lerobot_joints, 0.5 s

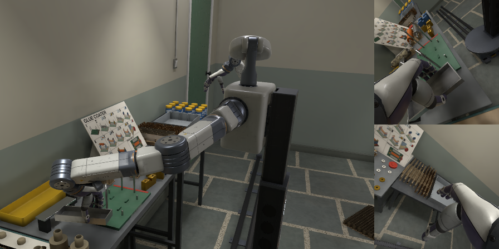R joints 1 69 52 131 86 -112 26, 340 -422 342, 0 0 -100, 100 0 0, 96, tips 15 -12 123, 21 106 124, 4 106 125, -13 107 122, -28 104 102. L joints 49 80 -57 54 124 -94 -112, 403 617 88, 0 0 -100, -14 99 0, 54, tips 16 -16 124, 21 -86 125, 4 -84 126, -13 -83 122, -28 -79 109. Torso joints 731. Base. Camera -233 1317 701, 37 -88 -30, -91 -40 4
{"right_j1.pos": 1.1, "right_j2.pos": 69.5, "right_j3.pos": 52.2, "right_j4.pos": 130.9, "right_j5.pos": 86.4, "right_j6.pos": -111.6, "right_j7.pos": 25.8, "right_grip.pos": 100, "right_thumb_x.pos": 14.9, "right_thumb_y.pos": -12.0, "right_thumb_z.pos": 123.1, "right_index_x.pos": 21.1, "right_index_y.pos": 105.7, "right_index_z.pos": 124.2, "right_middle_x.pos": 3.9, "right_middle_y.pos": 106.2, "right_middle_z.pos": 125.3, "right_ring_x.pos": -12.6, "right_ring_y.pos": 106.7, "right_ring_z.pos": 121.6, "right_little_x.pos": -28.2, "right_little_y.pos": 104.4, "right_little_z.pos": 102.2, "left_j1.pos": 49.2, "left_j2.pos": 79.8, "left_j3.pos": -57.3, "left_j4.pos": 53.7, "left_j5.pos": 123.5, "left_j6.pos": -93.8, "left_j7.pos": -112.2, "left_grip.pos": 56, "left_thumb_x.pos": 16.5, "left_thumb_y.pos": -16.0, "left_thumb_z.pos": 124.4, "left_index_x.pos": 20.7, "left_index_y.pos": -85.9, "left_index_z.pos": 125.4, "left_middle_x.pos": 4.2, "left_middle_y.pos": -84.3, "left_middle_z.pos": 125.6, "left_ring_x.pos": -12.7, "left_ring_y.pos": -82.5, "left_ring_z.pos": 122.0, "left_little_x.pos": -27.6, "left_little_y.pos": -78.8, "left_little_z.pos": 109.4, "t1.pos": 731.4, "forward.pos": 0.0, "left.pos": 0.0, "turn_left.pos": 0.0}

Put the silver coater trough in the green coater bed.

{"right_j1.pos": 1.1, "right_j2.pos": 69.3, "right_j3.pos": 52.3, "right_j4.pos": 130.9, "right_j5.pos": 86.4, "right_j6.pos": -111.7, "right_j7.pos": 25.6, "right_grip.pos": 100, "right_thumb_x.pos": 14.9, "right_thumb_y.pos": -11.9, "right_thumb_z.pos": 123.1, "right_index_x.pos": 21.1, "right_index_y.pos": 105.6, "right_index_z.pos": 124.3, "right_middle_x.pos": 3.9, "right_middle_y.pos": 106.2, "right_middle_z.pos": 125.3, "right_ring_x.pos": -12.6, "right_ring_y.pos": 106.7, "right_ring_z.pos": 121.6, "right_little_x.pos": -28.2, "right_little_y.pos": 104.3, "right_little_z.pos": 102.2, "left_j1.pos": 49.8, "left_j2.pos": 80.8, "left_j3.pos": -56.7, "left_j4.pos": 55.1, "left_j5.pos": 123.5, "left_j6.pos": -94.6, "left_j7.pos": -110.9, "left_grip.pos": 41, "left_thumb_x.pos": 16.5, "left_thumb_y.pos": -47.0, "left_thumb_z.pos": 116.4, "left_index_x.pos": 20.0, "left_index_y.pos": -64.3, "left_index_z.pos": 123.3, "left_middle_x.pos": 4.2, "left_middle_y.pos": -75.3, "left_middle_z.pos": 123.6, "left_ring_x.pos": -12.5, "left_ring_y.pos": -79.7, "left_ring_z.pos": 121.7, "left_little_x.pos": -27.6, "left_little_y.pos": -78.7, "left_little_z.pos": 109.4, "t1.pos": 731.4, "forward.pos": 0.0, "left.pos": 0.0, "turn_left.pos": 0.0}
